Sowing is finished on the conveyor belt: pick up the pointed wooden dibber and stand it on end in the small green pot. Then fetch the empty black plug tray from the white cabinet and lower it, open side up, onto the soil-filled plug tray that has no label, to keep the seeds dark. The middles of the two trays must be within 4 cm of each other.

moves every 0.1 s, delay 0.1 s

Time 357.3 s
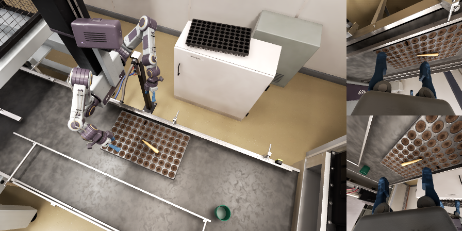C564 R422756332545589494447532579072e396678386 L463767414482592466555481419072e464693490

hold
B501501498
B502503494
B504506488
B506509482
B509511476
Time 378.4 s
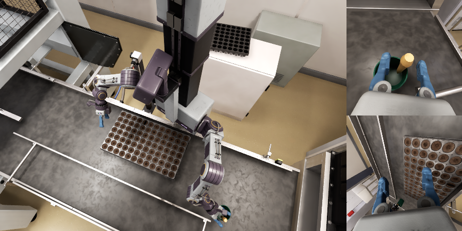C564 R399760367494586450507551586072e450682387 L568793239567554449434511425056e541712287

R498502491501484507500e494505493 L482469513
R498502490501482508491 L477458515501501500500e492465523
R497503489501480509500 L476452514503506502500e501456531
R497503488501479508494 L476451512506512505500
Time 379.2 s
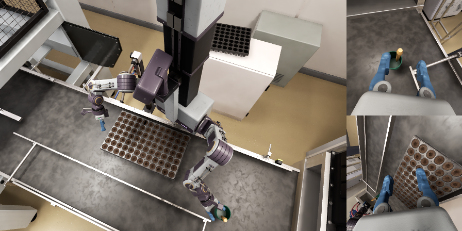C564 R397761360501587451460545580048e446685383 L552767247550564442419512443056e548688305

R497503489500479509500 L478490507509520508500
R498503488500479509495e494501502 L478494507509521508493
R497502489500480508500 L477497507509521508500
R498502490501482507500 L475499508510521508500e540506502
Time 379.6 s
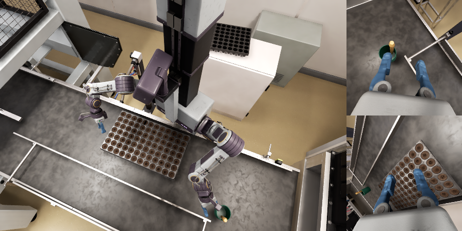C564 R396762356504588452437540567039e444686383 L545765249530574440407509465051e559684311

R498501493501487506500 L474500508510520508500e558531481
R499501495501491504500 L476499508509519508496e559540475
L478499508508518508500e549542477
R499500499500498501503 L477499509508519507500e535534485
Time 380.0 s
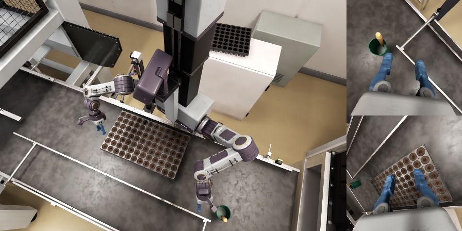C564 R396763354505588454427535559039e443687382 L537764252510582444401503488047e576694305

R499500499500499501503 L475500510509520508500e526529489
R499500499500500500503 L474499510509520508497e520524492
R500500500500500500496 L474499510509520508500e515520494
L473499510509521508500e511519493
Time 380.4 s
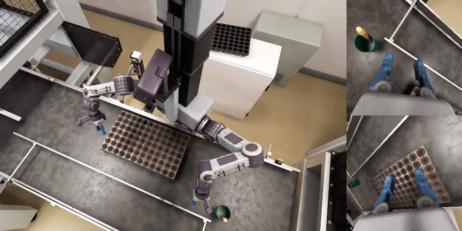C564 R396763354505588454427535558042e442687382 L527764256488588454401494514044e584703302

L473499510509521508500e509519492
L474499510509521508497e507519491
L474499511509520508500e504519490
L475499511510520508500e502517490
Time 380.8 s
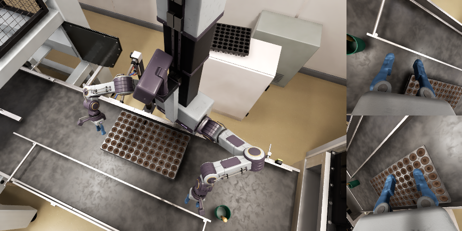C564 R396763354505588454427535558038e443687382 L519764259472590467407484533041e586709299

L475499511510520508500e499515490
L475499511509520508497e497513490
L477499510508518508500e495510491
L481499509507516507500
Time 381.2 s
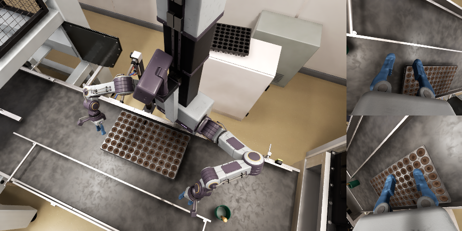C564 R396763354505588454427535558038e443687382 L511763263459590484419472551038e585713296

L486499506506512505500
L491499504504508503500
L494499502502505502500
L497500501501502501500
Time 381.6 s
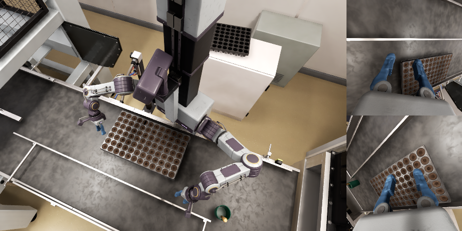C564 R396763354505588454427535558038e443687382 L507763265454588494426465558038e584714295

hold
hold
hold
B500499497
B498498492
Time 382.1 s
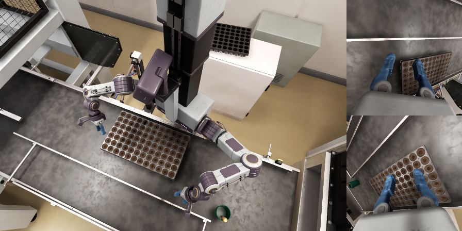C564 R396763354505588453427535559038e442687382 L507763265453588495427465559038e583714294

B496497484
B495495475
B494493467
B492492460
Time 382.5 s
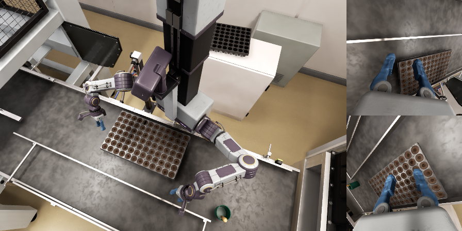C564 R393763365502588453431535563038e442687390 L498763268453588498431465563038e577714293

L500500501 B490491454
B488489447
R500500500 B487488441
B486487435
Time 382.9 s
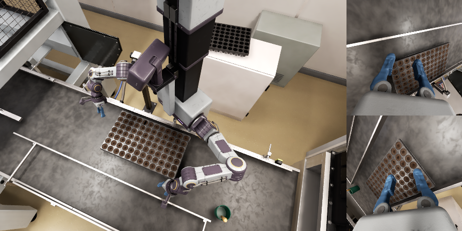C564 R391763394494588454443535574038e443687407 L477763281453588506443465574038e561714291

B485486430
B484485426
B483485422
B482485419
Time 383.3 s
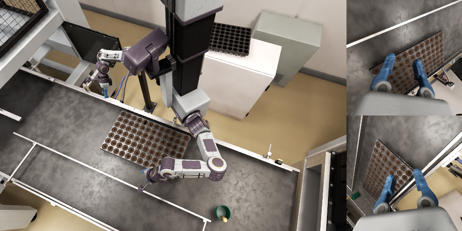C564 R395763430484588456461535585038e448687431 L454763301456588516461465585038e539714292

B481484416
B481483415
B481483414
B481483414
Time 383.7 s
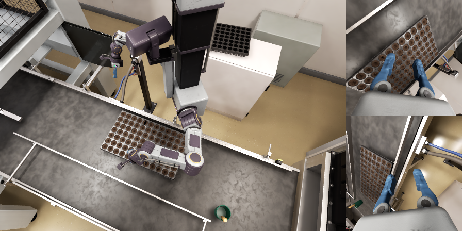C564 R407763464474588461481535592038e461687456 L436763325461588526481465592038e515714299

B481484415
B482484417
B483484419
B483485422
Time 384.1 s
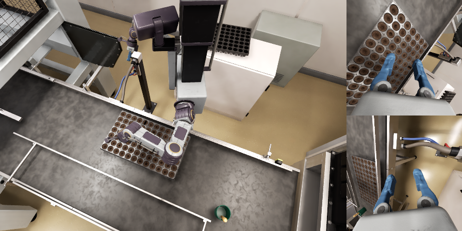C564 R429763498466588468504535593038e480687478 L423763356468588534504465594038e493714312

B484486425
B485486429
B486487435
B487488441
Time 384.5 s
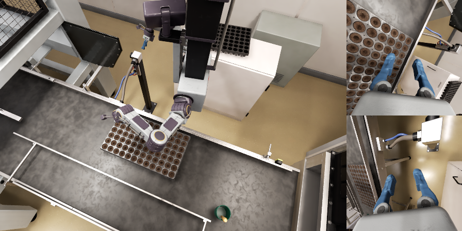C564 R454763523460588476523535591038e499687491 L419763385476588540523465591038e477714327

B488489446
L500500499 B490490452
B492492460
B493493468
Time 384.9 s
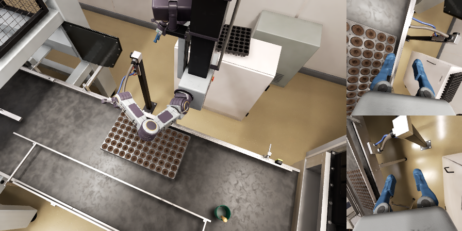C564 R475763537456588482537535586038e514687498 L419763406482588544537465586038e469714339

B495495475
B496497483
B498498491
B500499495
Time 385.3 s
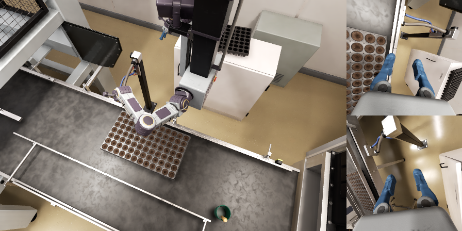C564 R482763540456588484541535584038e520687501 L420763412484588544541465584038e466714343

B501498493
B502496486
B504494477
B505492469
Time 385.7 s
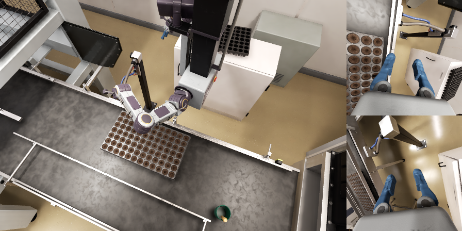C564 R486763544455588486544535583038e522687503 L419763418486588545544465583038e462714348

B506490462
B507489455
B508487449
B508485443
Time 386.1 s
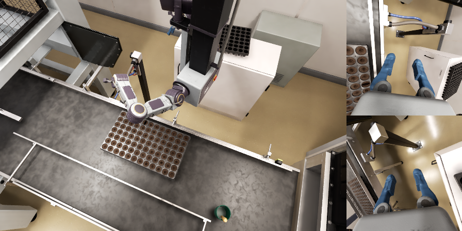C564 R500763555454588492554535576038e531687510 L418763439492588546554465576038e452714364

B509483437
B510482431
B511481427
B511480423
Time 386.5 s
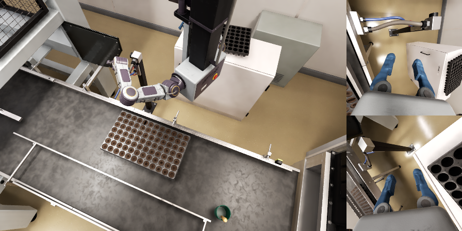C564 R528763571453588503570535562038e546687519 L422763476503588547570465562038e440714392

B511479420
B512478417
B512478415
B512478414
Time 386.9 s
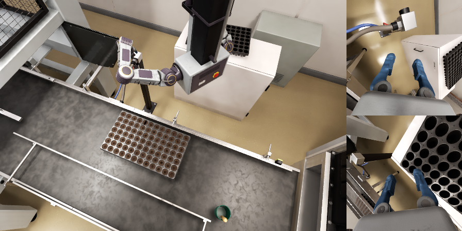C564 R558763580455588513581535546038e567687526 L434763510513588545582465546038e433714428

B512478414
B512477415
B512477416
B512478417
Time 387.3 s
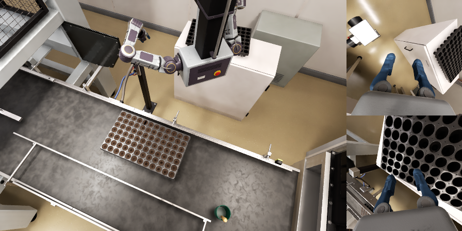C564 R595763582459588523590535524038e590687527 L457763545523588541590465524038e435714465

B512480420
B511480423
B511481427
B510482432
